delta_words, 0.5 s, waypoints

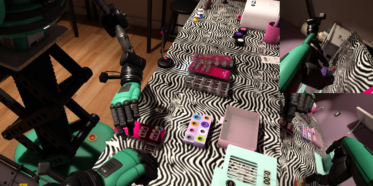R 10 499 292, 56 82 11, 54 -47 70, 40, tips 15 9 125, 15 84 126, 6 43 74, -10 40 66, -22 40 60. L -36 534 450, 20 74 -64, 37 55 75, 16, tips 15 -25 125, 15 -68 125, 7 -44 74, -10 -40 66, -21 -39 60. Camera 614, 0 66 75, 100 0 0

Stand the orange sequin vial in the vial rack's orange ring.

R right 0 close 1t500499500i500500500m500500500r500500500l500500499 L right 37 down 9 away 62 tipaway 8 ccw 6 tipright 17 close 8t500496500i500504500m500500500r500500500l501500501
